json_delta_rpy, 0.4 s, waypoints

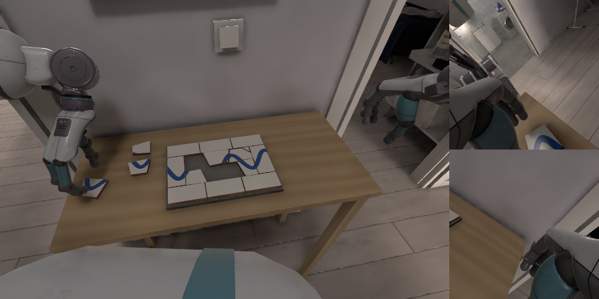R 613 -575 147, 1 0 -100, 98 21 1, 56, tips 21 20 153, 30 96 155, 6 96 155. L 503 166 69, 0 -1 -100, 99 -11 1, 60, tips 22 -18 154, 30 -98 155, 6 -98 155. Camera 153 -208 525, 70 4 -71, 4 -100 -1

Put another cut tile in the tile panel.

{"right": {"position": {"x": 0.4, "y": -0.5, "z": 0.2}, "rotation": {"roll": -0.1, "pitch": 0.1, "yaw": 0.0}, "thumb": {"thumb_x": 0.1, "thumb_y": -0.2, "thumb_z": 0.0}, "index": {"index_x": 0.0, "index_y": 0.2, "index_z": 0.0}, "middle": {"middle_x": 0.0, "middle_y": 0.1, "middle_z": 0.0}}, "left": {"position": {"x": -0.8, "y": 13.7, "z": -10.6}, "rotation": {"roll": 0.6, "pitch": 0.3, "yaw": -0.9}, "thumb": {"thumb_x": 0.1, "thumb_y": 0.2, "thumb_z": 0.0}, "index": {"index_x": 0.0, "index_y": 0.4, "index_z": 0.1}, "middle": {"middle_x": 0.0, "middle_y": -0.1, "middle_z": 0.0}}}
